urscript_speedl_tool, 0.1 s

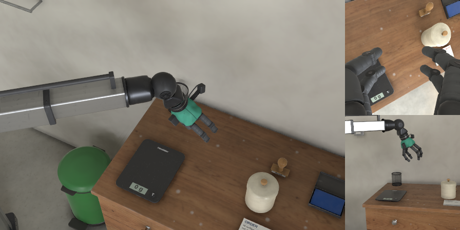R 64 1173 882, 44 90 10, 61 -22 -76, 65, tips 18 -41 147, 18 40 147, -18 40 147, -18 -40 147. Camera 1438, -2 78 62, 100 2 0

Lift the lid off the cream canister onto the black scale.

speedl(in_tool([0.062, 0.171, 0.028, -0.20, 0.18, 0.66]), a=5)
rq_move(123)
set_thumb([0.000, 0.000, 0.000])
set_index([0.000, 0.000, 0.000])
set_middle([0.000, 0.000, 0.000])
set_ring([0.000, 0.000, 0.000])
